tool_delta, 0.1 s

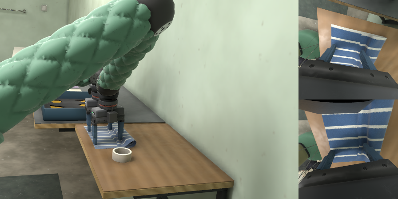R -105 460 1180, 6 100 2, 86 -6 51, 90. L -152 460 1296, 5 100 2, 94 -6 33, 74. Camera 476, 3 24 97, 99 -11 0

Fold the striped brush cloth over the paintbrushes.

R501500502498500499497 L500501502498501500496
